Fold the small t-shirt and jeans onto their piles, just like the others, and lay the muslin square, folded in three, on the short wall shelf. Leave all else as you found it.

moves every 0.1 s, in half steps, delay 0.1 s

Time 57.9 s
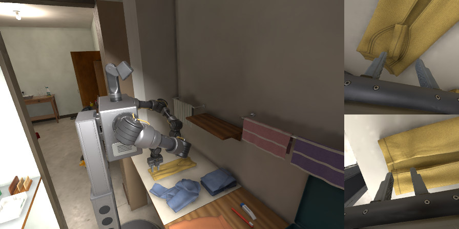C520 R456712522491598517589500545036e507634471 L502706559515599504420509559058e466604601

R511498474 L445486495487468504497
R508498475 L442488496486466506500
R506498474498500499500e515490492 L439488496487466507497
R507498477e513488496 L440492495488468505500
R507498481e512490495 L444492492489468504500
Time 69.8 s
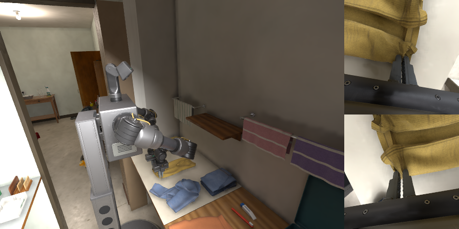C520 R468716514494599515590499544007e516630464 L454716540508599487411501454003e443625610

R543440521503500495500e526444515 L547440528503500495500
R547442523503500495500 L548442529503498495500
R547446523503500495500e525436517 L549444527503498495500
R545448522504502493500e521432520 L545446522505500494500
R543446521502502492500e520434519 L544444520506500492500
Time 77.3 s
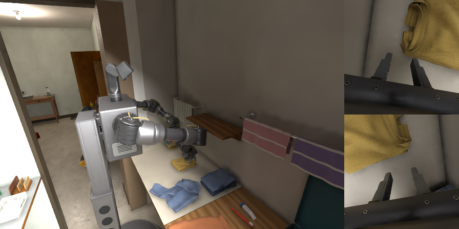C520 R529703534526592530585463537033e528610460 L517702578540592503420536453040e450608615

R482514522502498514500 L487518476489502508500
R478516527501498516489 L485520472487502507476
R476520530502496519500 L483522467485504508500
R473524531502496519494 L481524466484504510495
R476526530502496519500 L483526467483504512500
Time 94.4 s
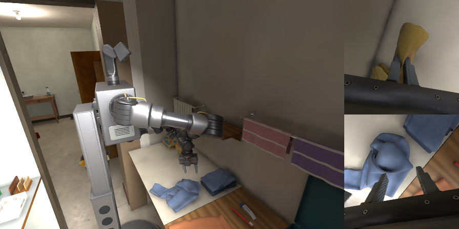C520 R520680474515599508596487477060e540580424 L504675576546586523436550441008e405650560

L494480521496490496500
L496490513
hold
L500498500500498500500
hold
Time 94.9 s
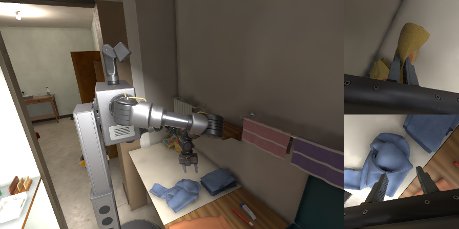C520 R520680474515599508596487477060e540580424 L503671580547585523441550437008e405650558

hold
hold
L500500500
hold
hold
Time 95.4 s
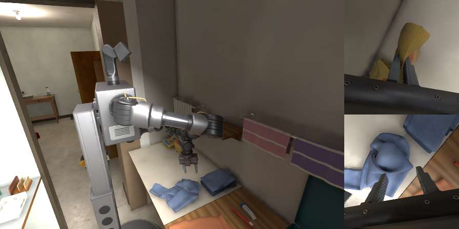C520 R520680474515599508596487477060e540580424 L503671580546585523441550436008e405650559

hold
hold
hold
hold
hold
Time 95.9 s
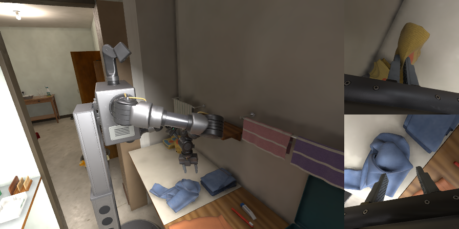C520 R520680474515599508596487477060e540580424 L503671580546585523441550436008e405650559

hold
hold
hold
hold
hold
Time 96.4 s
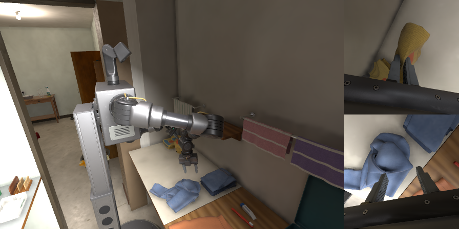C520 R520680474515599508596487477060e540580424 L503671580546585523441550436008e405650559

hold
hold
hold
hold
hold
hold
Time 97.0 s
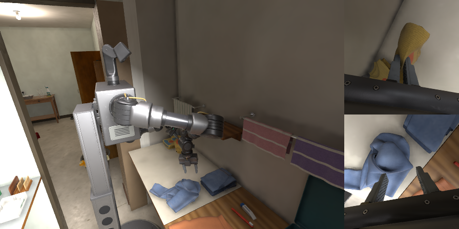C520 R520680474515599508596487477060e540580424 L503671580546585523441550436008e405650559

hold
Le501502494
hold
Le504502488
hold
L500500500498498499500
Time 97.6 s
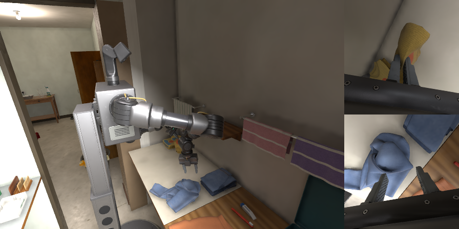C520 R520680474515599508596487477060e540580424 L503671580546585524441550436008e405651558

L502500501496494498500
L501498503495488497500
L500498504494484495500
L501500503492482494500
L502500505492480494500
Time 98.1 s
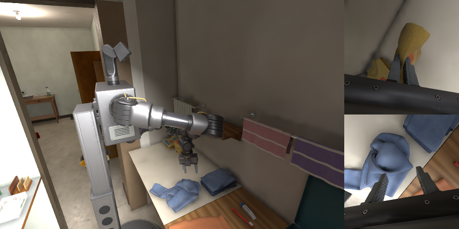C520 R520680474515599508596487477060e540580424 L504671580547585524448548430008e405650559

L502498505490478493500
L502500505488476492500
L502500505488474492500
L501500507487472491500
L503498508487470491500
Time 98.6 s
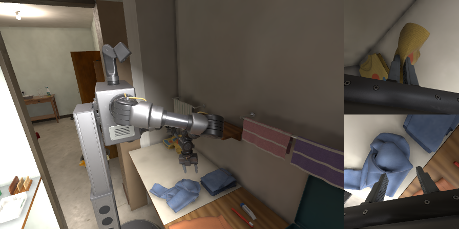C520 R520680473515599508596487477060e540580424 L504671581547585526466544417008e405650562

L503500508485468490500
L503498508486466488500
L502500510486466488500
L503498508486466488500
L502500510483466489500
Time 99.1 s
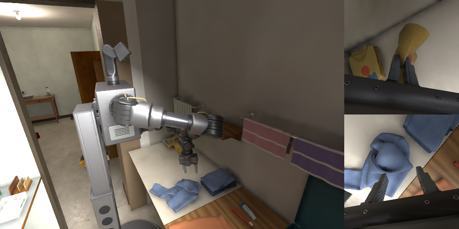C520 R520680474515599508596487477060e540580424 L505671584547584528494535407008e405649567

L500498509483464489500
L500500509483464489500
L499498511485464490500
L499500511483466489500
L499500511486466488500
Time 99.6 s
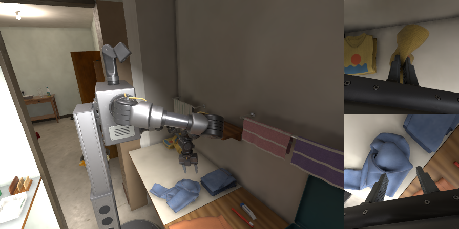C520 R520680474515599508596487477060e540580424 L505671586546584530524521405007e406648569

L500500509486466488500
L501500512486468488500
L500500509485470490500
L500500509485470490500
L500498509487468491500
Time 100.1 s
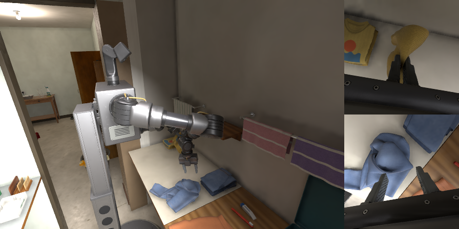C520 R520680474515599508596487477060e540580424 L505671589545583532553504415007e407647570

L499498511486468488500
L499498511486468488500e496500503
L499498511484468487500
L499496511483466485500
L500496509482466482500
